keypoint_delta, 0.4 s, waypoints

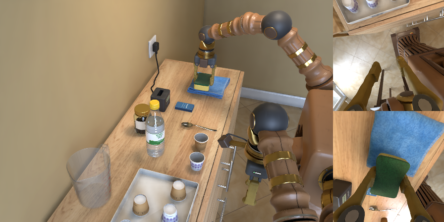R 165 714 1178, 0 100 0, 95 0 -30, 53. L 203 595 485, 0 100 0, 32 0 95, 39. Camera 789, 0 60 80, 100 0 0

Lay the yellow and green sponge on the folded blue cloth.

R490501548504499502494500500 L500500500500500500500500500
